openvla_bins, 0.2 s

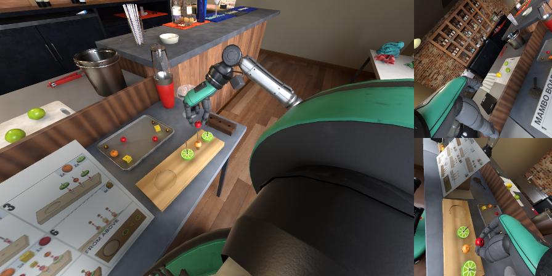R -32 -53 507, -1 72 69, -98 13 -15, 9, tips 15 30 125, 15 62 126, 7 45 65, -10 42 58, -22 41 52. L -516 134 -71, -34 49 81, 40 85 -34, 96, tips 15 12 123, 21 -106 124, 4 -106 125, -13 -107 122, -28 -104 102. Base. Head -43 46. Camera 508, 3 -67 -74

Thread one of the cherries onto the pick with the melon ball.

129 131 130 128 128 127 0 128 128 128 128 128 128 128 128 128 128 128 128 128 128 128 128 128 128 128 128 128 255 128 128 128 128 128 128 128 128 128 128 128 128 128 128 128 128 128 128 128 128
